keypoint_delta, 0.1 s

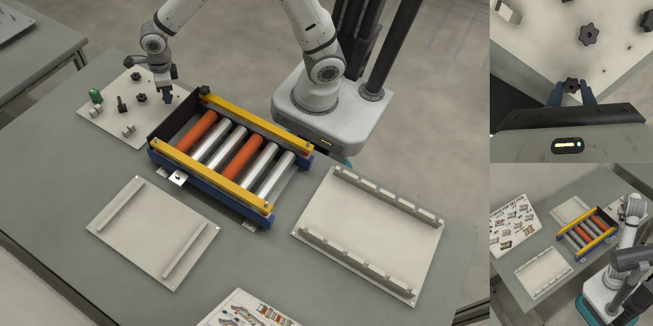R -231 850 808, 0 100 0, -22 0 98, 33. Base. Camera 1722, 2 84 55, 100 -2 0

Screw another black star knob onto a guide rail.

R500480474513501516489501485 B500500500
